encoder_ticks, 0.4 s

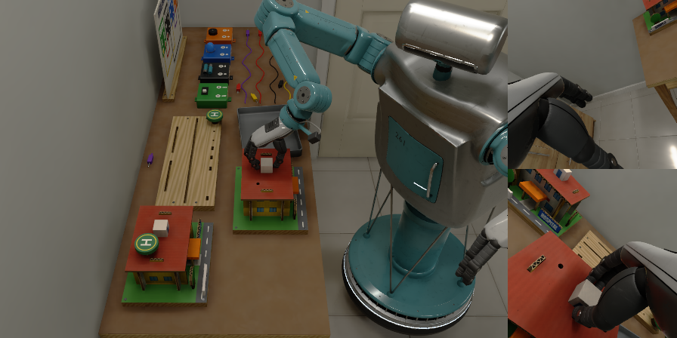R joints 137 31 -112 122 75 -88 118, 531 -149 127, 0 0 -100, 87 -49 0, 32, tips 16 23 124, 21 70 125, 4 70 125. L joints 52 92 15 124 99 -98 35, 412 390 292, 0 0 -100, -100 0 0, 96, tips 15 12 123, 21 -106 124, 4 -106 125. Torso joints 130. Base. Camera 993 615 981, -35 -62 -70, -87 49 -1
3608,2402,769,3436,2897,1042,3395,32,16,23,124,21,70,125,4,70,125,2639,3097,2216,3464,3169,928,2451,96,15,12,123,21,-106,124,4,-106,125,130,0,0,2048

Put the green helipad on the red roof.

3661,2467,778,3448,2930,1041,3319,64,16,7,124,21,86,125,4,87,125,2639,3098,2216,3464,3170,929,2452,96,15,12,123,21,-106,124,4,-106,125,130,0,0,2048
